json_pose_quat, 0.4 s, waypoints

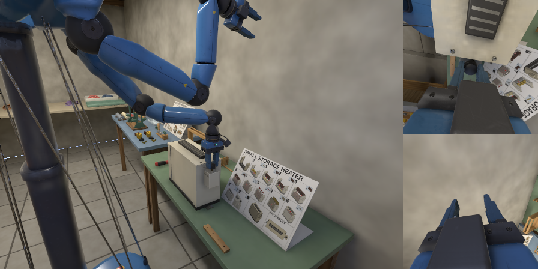R 655 -216 838, 93 0 -36, -36 0 -93, 60. L 521 -148 254, 0 0 -100, 100 0 0, 31. Base. Camera 16 -895 708, 49 81 -32, 86 -51 0
{"right": {"position": [0.655, -0.216, 0.838], "rotation": [0.399, -0.584, 0.583, -0.400], "gripper": 0.060}, "left": {"position": [0.521, -0.148, 0.254], "rotation": [0.001, -0.706, -0.708, -0.001], "gripper": 0.031}, "base": [0.000, 0.000, 0.000]}

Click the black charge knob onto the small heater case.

{"left": {"position": [0.521, -0.149, 0.248], "rotation": [0.000, -0.706, -0.708, -0.001], "gripper": 0.000}}
